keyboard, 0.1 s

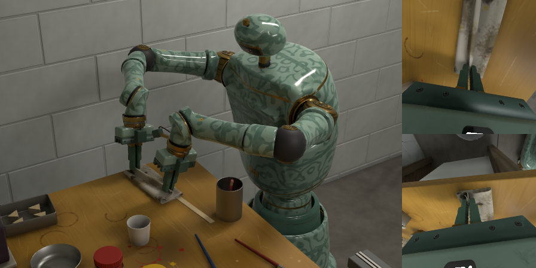R -199 962 1555, -1 95 -31, 80 20 56, 6. L -93 959 1435, -24 97 -1, 80 20 57, 6. Camera 1887, 0 48 88, 100 0 0

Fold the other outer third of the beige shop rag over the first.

R> d1 w1 x1 L> x1
